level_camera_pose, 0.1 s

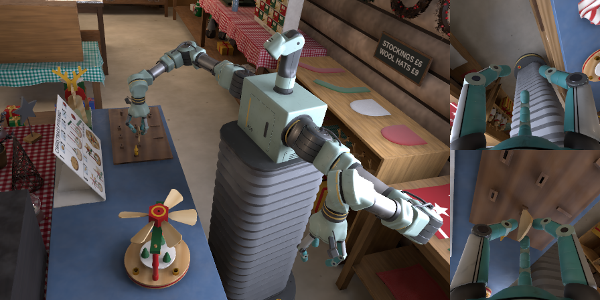R -301 963 1422, 0 100 0, 96 0 28, 29, tips 0 -23 146, 20 11 147, -19 11 147. L 322 756 609, -1 100 0, -93 -1 -38, 55, tips 0 36 147, 31 -18 147, -30 -18 147. Base. Camera 1066, 6 59 81, 99 -10 0
R425741605500600500596500528029t500500500i500500500m500500500 L580689402499600500407499462055t500500500i500500500m500500500 B500500500

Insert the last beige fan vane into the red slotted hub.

R425743605500600500596500529029 L580689402498600500407499462054t500501499i499500499m500500499
